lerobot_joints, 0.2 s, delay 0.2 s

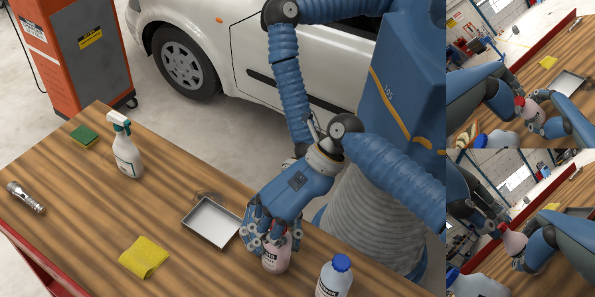R joints 100 -12 47 97 -10 53 32, 571 393 104, 2 94 -35, 100 -2 0, 68, tips 26 29 198, 37 122 200, 7 125 200, -22 121 194. L joints 110 69 79 132 63 89 -90, 576 387 215, 1 -2 -100, -89 -45 0, 28, tips 12 -48 196, 38 -98 199, 8 -107 200, -22 -98 194. Torso joints 329. Camera 769 995 1213, -7 -66 -75, -99 13 -3
{"right_j1.pos": 99.7, "right_j2.pos": -12.2, "right_j3.pos": 47.0, "right_j4.pos": 97.3, "right_j5.pos": -9.9, "right_j6.pos": 53.3, "right_j7.pos": 32.5, "right_grip.pos": 44, "right_thumb_x.pos": 26.3, "right_thumb_y.pos": 29.1, "right_thumb_z.pos": 197.8, "right_index_x.pos": 36.8, "right_index_y.pos": 121.6, "right_index_z.pos": 199.8, "right_middle_x.pos": 7.0, "right_middle_y.pos": 125.1, "right_middle_z.pos": 199.7, "right_ring_x.pos": -21.8, "right_ring_y.pos": 121.0, "right_ring_z.pos": 193.8, "left_j1.pos": 109.8, "left_j2.pos": 69.0, "left_j3.pos": 79.3, "left_j4.pos": 131.9, "left_j5.pos": 62.8, "left_j6.pos": 89.5, "left_j7.pos": -90.4, "left_grip.pos": 18, "left_thumb_x.pos": 11.6, "left_thumb_y.pos": -47.9, "left_thumb_z.pos": 195.6, "left_index_x.pos": 38.4, "left_index_y.pos": -97.5, "left_index_z.pos": 198.8, "left_middle_x.pos": 7.7, "left_middle_y.pos": -106.6, "left_middle_z.pos": 200.0, "left_ring_x.pos": -21.8, "left_ring_y.pos": -97.6, "left_ring_z.pos": 193.7, "t1.pos": 329.3}

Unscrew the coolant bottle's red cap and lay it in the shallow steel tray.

{"right_j1.pos": 97.4, "right_j2.pos": -13.4, "right_j3.pos": 49.4, "right_j4.pos": 98.3, "right_j5.pos": -3.0, "right_j6.pos": 61.2, "right_j7.pos": 28.0, "right_grip.pos": 35, "right_thumb_x.pos": 29.7, "right_thumb_y.pos": 68.9, "right_thumb_z.pos": 188.5, "right_index_x.pos": 36.0, "right_index_y.pos": 96.1, "right_index_z.pos": 194.6, "right_middle_x.pos": 7.2, "right_middle_y.pos": 112.7, "right_middle_z.pos": 197.2, "right_ring_x.pos": -21.7, "right_ring_y.pos": 114.2, "right_ring_z.pos": 192.8, "left_j1.pos": 109.2, "left_j2.pos": 51.9, "left_j3.pos": 77.6, "left_j4.pos": 120.4, "left_j5.pos": 75.7, "left_j6.pos": 114.2, "left_j7.pos": -45.1, "left_grip.pos": 10, "left_thumb_x.pos": 37.4, "left_thumb_y.pos": -86.3, "left_thumb_z.pos": 183.2, "left_index_x.pos": 35.9, "left_index_y.pos": -78.1, "left_index_z.pos": 191.7, "left_middle_x.pos": 7.4, "left_middle_y.pos": -91.1, "left_middle_z.pos": 194.8, "left_ring_x.pos": -21.8, "left_ring_y.pos": -97.2, "left_ring_z.pos": 193.7, "t1.pos": 330.4}
